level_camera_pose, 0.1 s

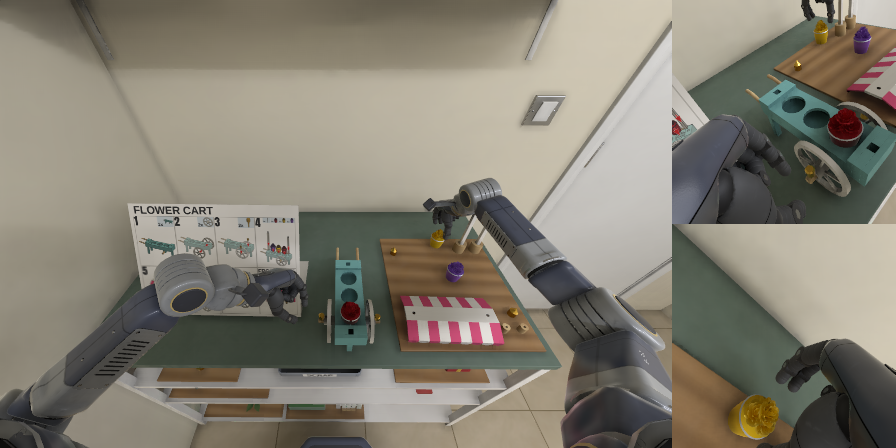R 346 519 568, 12 99 -1, 1 0 100, 58, tips 15 10 125, 24 83 125, 6 83 125, -10 40 66, -21 39 60. L -81 471 256, 36 91 -18, -43 0 -90, 14, tips 15 -26 124, 15 -68 126, 7 -44 74, -10 -40 66, -22 -40 59. Base. Head 0 41. Camera 609, 0 66 75, 100 0 0
R587630392512599499501500600058t500500500i500500500m500500500r500500500l500500500 L480618314536591482457500410014t500500500i500500500m500500500r500500500l500500500 B500500500 E500500

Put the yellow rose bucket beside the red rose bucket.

R587632392512599499501500600068t500495500i500505500m500505500 L480618314536591482457500410015m499500500
